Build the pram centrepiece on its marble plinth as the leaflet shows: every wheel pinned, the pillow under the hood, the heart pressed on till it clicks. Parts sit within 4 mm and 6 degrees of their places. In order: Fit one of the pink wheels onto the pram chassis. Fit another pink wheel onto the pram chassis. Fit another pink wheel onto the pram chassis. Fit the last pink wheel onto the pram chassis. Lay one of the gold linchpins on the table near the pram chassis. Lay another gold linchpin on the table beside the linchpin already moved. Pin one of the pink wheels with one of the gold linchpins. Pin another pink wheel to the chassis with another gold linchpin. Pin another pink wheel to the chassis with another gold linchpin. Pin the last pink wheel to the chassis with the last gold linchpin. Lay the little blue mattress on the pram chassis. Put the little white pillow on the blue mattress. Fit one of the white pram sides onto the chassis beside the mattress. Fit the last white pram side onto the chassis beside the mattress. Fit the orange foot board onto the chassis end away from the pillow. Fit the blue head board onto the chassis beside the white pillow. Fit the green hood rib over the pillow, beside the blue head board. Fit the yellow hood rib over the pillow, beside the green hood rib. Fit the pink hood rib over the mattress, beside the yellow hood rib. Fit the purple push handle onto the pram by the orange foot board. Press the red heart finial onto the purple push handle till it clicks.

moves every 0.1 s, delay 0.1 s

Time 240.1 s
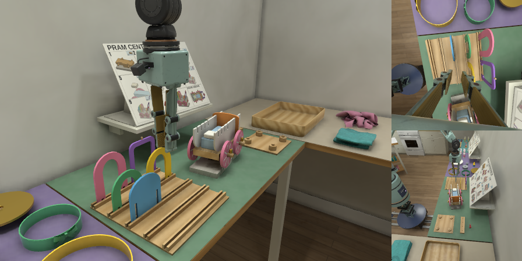C521 R477568416501600502434499575032e552397390

R480506467498486501500
R486508476498490501500
R490512484499494502500
R495514493499497502500
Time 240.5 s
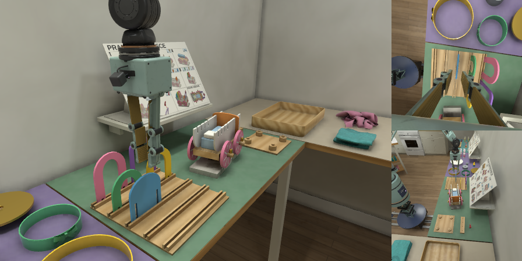C521 R468571402501600501420500560032e546401382

R499512498499499501500
R500506500
hold
hold
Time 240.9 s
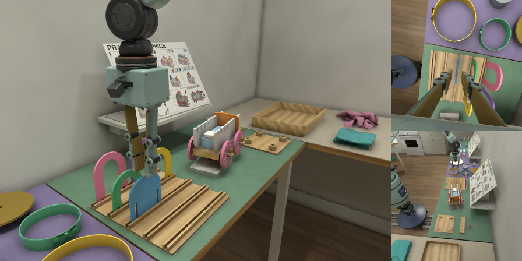C521 R467576399500600500418500557032e543404381

hold
hold
R500503501
R499506501
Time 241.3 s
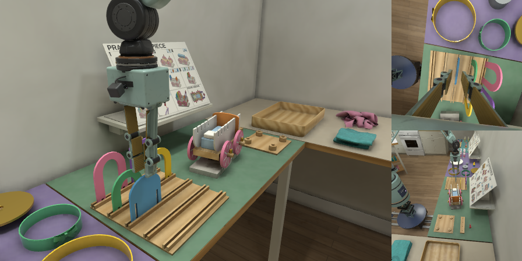C521 R467576399500600500418500557032e543403381

R499510500
R500512500
R500514500
R500514500
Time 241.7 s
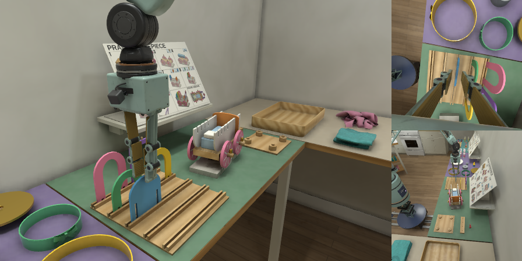C521 R466580399500600500418500557032e541406382

R499511500
R500507500
R500503500
hold
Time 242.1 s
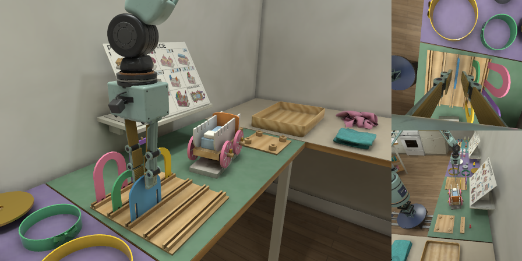C521 R466585399500600500418500557032e539409383

hold
R500500500500500501468
hold
hold
hold
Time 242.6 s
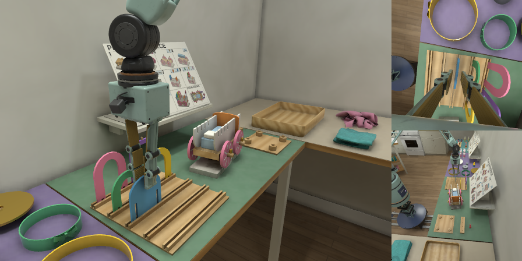C521 R466584399499600500418499557023e539408383

hold
hold
hold
hold
R500494500
